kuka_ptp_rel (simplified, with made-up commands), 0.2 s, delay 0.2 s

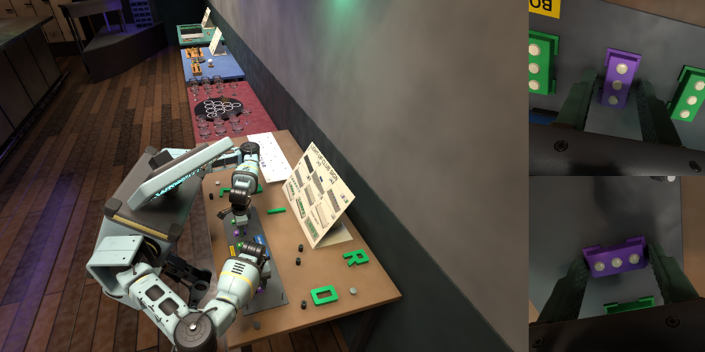R joints 127 42 -99 118 93 -85 -35, 442 -167 27, -1 -1 -100, -94 -34 1, 59. L joints 118 34 -88 131 92 -90 117, 347 103 29, -5 -2 -100, -34 94 0, 40. Torso joints 359. Base. Camera 544 -743 1018, -8 78 -62, 100 8 -2

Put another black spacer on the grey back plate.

R: PTP_REL {A1 0.84, A2 0.09, A3 0.78, A4 0.05, A5 1.15, A6 -0.90, A7 -0.07}
L: PTP_REL {A1 0.82, A2 -0.03, A3 0.85, A4 0.01, A5 1.35, A6 -0.55, A7 0.09}
L: GRIP(41.7)
